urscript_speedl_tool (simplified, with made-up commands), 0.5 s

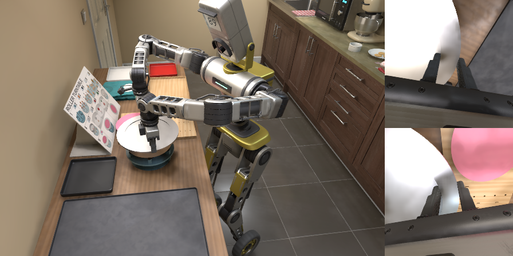R -230 765 1111, 0 100 0, -28 0 96, 33. L -160 766 887, 0 100 0, 28 0 -96, 32. Base. Camera 921, 0 60 80, 100 0 0

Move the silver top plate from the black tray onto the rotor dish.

right: speedl(in_tool([0.002, -0.004, 0.017, 0.00, 0.00, 0.00]), a=5)
right: rq_move(255)
left: speedl(in_tool([-0.001, 0.004, 0.013, 0.00, 0.00, 0.00]), a=5)
left: rq_move(254)
set_base([0.000, 0.000, 0.000])
